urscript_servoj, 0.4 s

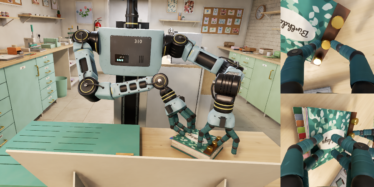R joints 44 -10 -75 88 20 -72 33, 390 247 59, 39 51 -77, 47 61 64, 14, tips 19 -15 131, 19 15 131, -19 15 131, -19 -15 131. L joints 50 58 -51 97 -110 95 104, 483 327 56, 1 1 -100, 29 96 1, 14, tips 19 12 132, 19 -18 134, -19 -56 131, -19 56 131. Torso joints 684. Base. Camera 1062 40 441, -94 2 -33, 0 100 4
servoj([0.7612, -0.1746, -1.3152, 1.5399, 0.3565, -1.2519, 0.5678]) # right
rq_move(223) # right
set_thumb([0.019, -0.015, 0.131]) # right
set_index([0.019, 0.015, 0.131]) # right
set_middle([-0.019, 0.015, 0.131]) # right
set_ring([-0.019, -0.015, 0.131]) # right
servoj([0.8669, 1.0123, -0.8953, 1.6877, -1.9239, 1.6579, 1.8111]) # left
rq_move(223) # left
set_thumb([0.019, 0.012, 0.132]) # left
set_index([0.019, -0.018, 0.134]) # left
set_middle([-0.019, -0.056, 0.131]) # left
set_ring([-0.019, 0.056, 0.131]) # left
set_torso([0.684])
set_base([0.000, 0.000, 0.0000])

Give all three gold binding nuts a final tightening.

servoj([0.7532, -0.1787, -1.3259, 1.5085, 0.3452, -1.2281, 0.5709]) # right
rq_move(192) # right
set_thumb([0.020, -0.029, 0.135]) # right
set_middle([-0.019, 0.014, 0.131]) # right
set_ring([-0.019, -0.032, 0.134]) # right
servoj([0.8760, 1.0116, -0.9095, 1.6928, -1.9153, 1.6528, 1.6324]) # left
rq_move(255) # left
set_thumb([0.019, 0.003, 0.129]) # left
set_index([0.019, -0.008, 0.131]) # left
set_torso([0.683])
set_base([0.000, 0.000, 0.0002])
